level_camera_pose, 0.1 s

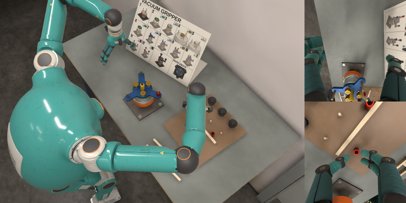R 170 1218 630, 0 100 0, -21 0 -98, 27, tips 0 -23 146, 12 21 146, -12 21 146. L -168 1120 931, -1 100 0, 82 1 57, 126, tips 0 84 140, 12 -83 141, -12 -83 141. Base. Camera 1284, 0 86 51, 100 0 0
R543805408500600500479500402027t500500500i500500500m500500500 L458780483499600500582501557126t500500500i500500500m500500500 B500500500

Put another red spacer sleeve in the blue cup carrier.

R543808407500600500479500402027 Lt500501500i500501500
